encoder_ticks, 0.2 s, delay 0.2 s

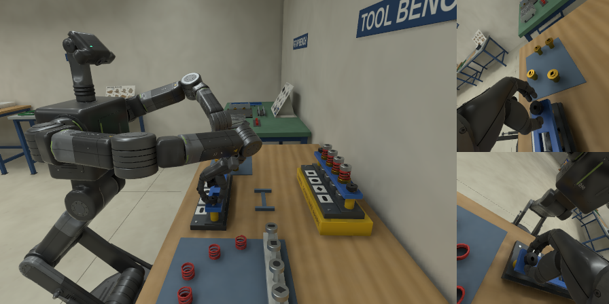R joints 95 25 -98 65 124 -109 -130, 471 -167 945, -1 2 -100, -99 13 2, 23, tips 15 28 124, 24 65 125, 6 66 125, -10 43 55, -22 42 51. L joints 111 16 -118 88 102 -105 168, 467 158 950, 0 0 -100, 25 -97 0, 41, tips 15 -19 124, 24 -75 125, 6 -75 125, -10 -40 66, -21 -39 60. Torso joints 280. Base. Camera 591 -853 1359, -9 93 -35, 100 8 -4
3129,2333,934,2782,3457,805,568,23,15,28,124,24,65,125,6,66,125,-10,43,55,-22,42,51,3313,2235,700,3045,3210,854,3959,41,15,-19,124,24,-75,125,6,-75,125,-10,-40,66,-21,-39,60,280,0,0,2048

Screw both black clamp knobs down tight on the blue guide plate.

3132,2335,935,2787,3459,804,572,8,18,53,115,22,53,121,6,57,122,-10,43,55,-22,42,51,3334,2224,670,3047,3231,878,3955,20,15,-30,124,24,-63,125,6,-64,125,-10,-40,66,-21,-39,60,277,0,0,2048
